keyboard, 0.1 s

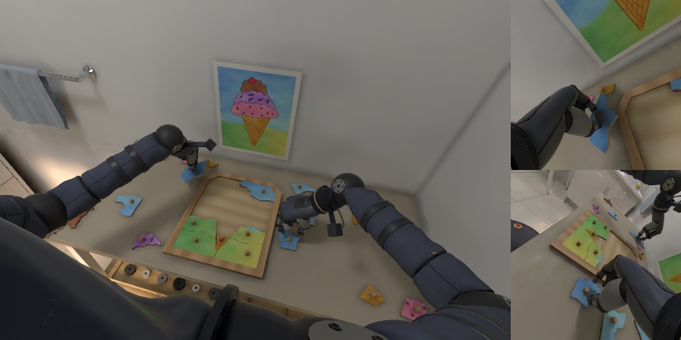R 119 609 399, 1 100 0, -97 1 25, 12, tips 15 28 124, 15 66 126, 6 43 74, -10 40 66, -21 39 59. L -188 588 631, 0 100 0, -5 -1 -100, 0, tips 15 -38 124, 16 -60 126, 7 -45 63, -11 -43 56, -22 -42 51. Base. Camera 656, 2 68 73, 100 -4 0

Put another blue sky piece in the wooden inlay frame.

L> d8 s2 e4
